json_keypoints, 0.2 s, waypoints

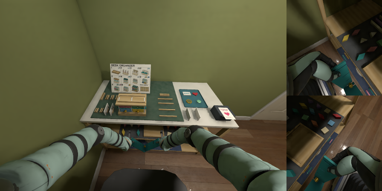R 401 -107 658, 31 62 -72, 2 -76 -65, 1, tips 14 32 104, 18 46 105, 3 46 105. L 400 106 657, 36 -60 -71, -3 -77 63, 1, tips 13 -32 104, 17 -45 105, 3 -46 105. Base. Camera 87 3 1515, 72 3 -69, 4 -100 0
{"right": {"points": [363.7, -180.9, 744.2, 401.2, -98.7, 664.6, 401.6, -114.8, 650.9], "thumb": [13.5, 32.0, 104.5], "index": [18.5, 45.5, 105.3], "middle": [3.0, 45.8, 105.3]}, "left": {"points": [356.9, 178.2, 742.9, 399.9, 98.1, 663.9, 400.6, 114.4, 650.5], "thumb": [12.5, -32.0, 103.6], "index": [17.3, -45.5, 105.0], "middle": [3.4, -45.9, 104.6]}, "base": [0.0, 0.0, 0.000]}

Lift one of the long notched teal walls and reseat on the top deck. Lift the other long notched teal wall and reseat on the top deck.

{"right": {"points": [363.8, -180.8, 747.4, 401.3, -98.9, 667.5, 401.8, -114.1, 654.6], "thumb": [15.9, 48.0, 98.4], "index": [17.5, 37.2, 102.2], "middle": [3.4, 40.5, 102.8]}, "left": {"points": [356.9, 178.7, 745.8, 400.0, 98.9, 666.6, 400.6, 114.3, 653.9], "thumb": [13.9, -47.1, 97.2], "index": [17.1, -36.9, 102.1], "middle": [3.7, -40.6, 102.2]}, "base": [0.3, 0.1, 0.000]}
